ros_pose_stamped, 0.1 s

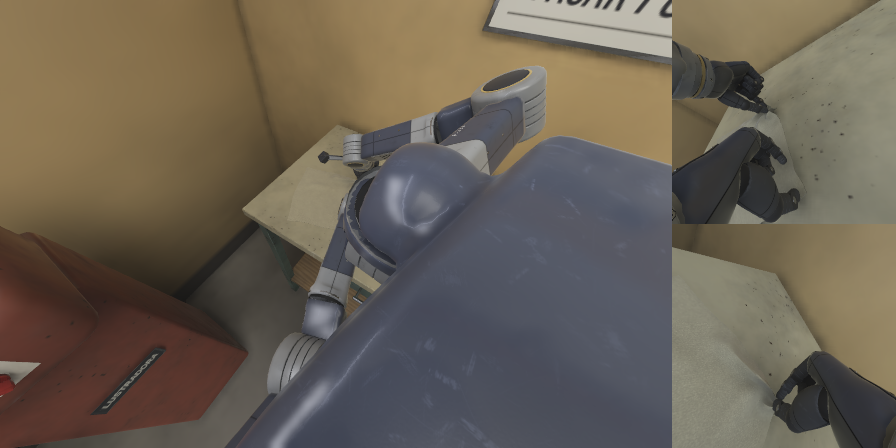R 302 -591 896, -17 -6 -98, 36 -93 0, 0, tips 16 40 123, 17 54 124, 7 45 63, -10 43 56, -22 42 51. L 235 -445 875, 1 -2 -100, -45 89 -2, 22, tips 15 -22 124, 15 -75 125, 7 -44 74, -10 -40 66, -21 -39 59. Camera 71 -64 1463, 31 -47 -83, -84 -55 0
right_pose: {position: {x: 0.3017, y: -0.5911, z: 0.8960}, orientation: {x: 0.979, y: 0.181, z: -0.092, w: 0.015}}
right_gripper: {position: 0.0000}
right_thumb: {thumb_x: 0.0163, thumb_y: 0.0396, thumb_z: 0.1231}
right_index: {index_x: 0.0168, index_y: 0.0541, index_z: 0.1244}
right_middle: {middle_x: 0.0065, middle_y: 0.0449, middle_z: 0.0625}
right_ring: {ring_x: -0.0101, ring_y: 0.0434, ring_z: 0.0557}
right_little: {little_x: -0.0220, little_y: 0.0421, little_z: 0.0506}
left_pose: {position: {x: 0.2352, y: -0.4454, z: 0.8753}, orientation: {x: -0.232, y: 0.973, z: -0.012, w: 0.001}}
left_gripper: {position: 0.0223}
left_thumb: {thumb_x: 0.0152, thumb_y: -0.0220, thumb_z: 0.1238}
left_index: {index_x: 0.0149, index_y: -0.0747, index_z: 0.1254}
left_middle: {middle_x: 0.0066, middle_y: -0.0438, middle_z: 0.0738}
left_ring: {ring_x: -0.0098, ring_y: -0.0398, ring_z: 0.0661}
left_little: {little_x: -0.0210, little_y: -0.0387, little_z: 0.0594}

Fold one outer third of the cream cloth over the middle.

right_pose: {position: {x: 0.3020, y: -0.5913, z: 0.8959}, orientation: {x: 0.979, y: 0.181, z: -0.092, w: 0.015}}
right_thumb: {thumb_x: 0.0161, thumb_y: 0.0492, thumb_z: 0.1198}
right_index: {index_x: 0.0185, index_y: 0.0438, index_z: 0.1201}
right_middle: {middle_x: 0.0065, middle_y: 0.0448, middle_z: 0.0633}
right_ring: {ring_x: -0.0103, ring_y: 0.0436, ring_z: 0.0556}
right_little: {little_x: -0.0217, little_y: 0.0421, little_z: 0.0506}
left_pose: {position: {x: 0.2351, y: -0.4443, z: 0.8716}, orientation: {x: -0.232, y: 0.973, z: -0.009, w: 0.001}}
left_gripper: {position: 0.0105}
left_thumb: {thumb_x: 0.0157, thumb_y: -0.0314, thumb_z: 0.1223}
left_index: {index_x: 0.0164, index_y: -0.0630, index_z: 0.1234}
left_middle: {middle_x: 0.0066, middle_y: -0.0438, middle_z: 0.0713}
left_ring: {ring_x: -0.0098, ring_y: -0.0403, ring_z: 0.0636}
left_little: {little_x: -0.0210, little_y: -0.0392, little_z: 0.0569}
